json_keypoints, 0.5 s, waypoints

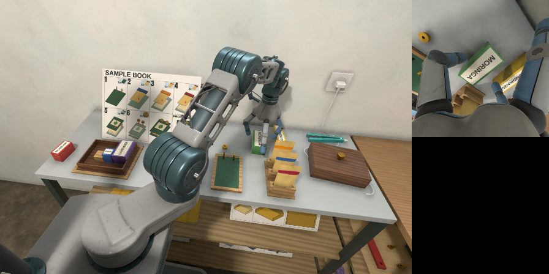R 601 -357 71, 0 0 -100, -1 -100 0, 85, tips 0 -51 158, 124 0 138, 0 53 158, -124 0 138. Base. Camera -151 -226 662, 75 10 -65, 16 -99 3
{"arm": {"points": [600.8, -357.6, 191.0, 601.0, -305.1, 71.1, 600.1, -409.9, 70.9], "thumb": [0.0, -50.9, 157.9], "index": [123.9, 0.0, 138.0], "middle": [0.0, 52.8, 157.7], "ring": [-123.8, 0.0, 138.0]}, "base": [0.0, 0.0, 0.000]}

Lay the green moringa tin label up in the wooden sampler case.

{"arm": {"points": [600.8, -356.0, 165.0, 601.0, -312.2, 45.0, 600.2, -399.7, 45.0], "thumb": [0.0, -43.9, 157.1], "index": [123.8, 0.0, 138.1], "middle": [0.0, 42.9, 157.2], "ring": [-123.8, 0.0, 137.9]}}
